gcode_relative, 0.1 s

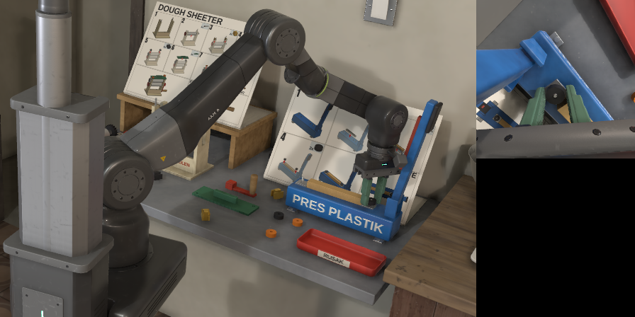R 526 -474 83, 0 0 -100, -68 73 0, 28. Base. Camera -1113 -568 866, 88 24 -40, 30 -95 10

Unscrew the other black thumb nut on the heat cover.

G91 G1 X0.0 Y0.0 Z0.0 A0.1 B0.1 C1.6 S13.3
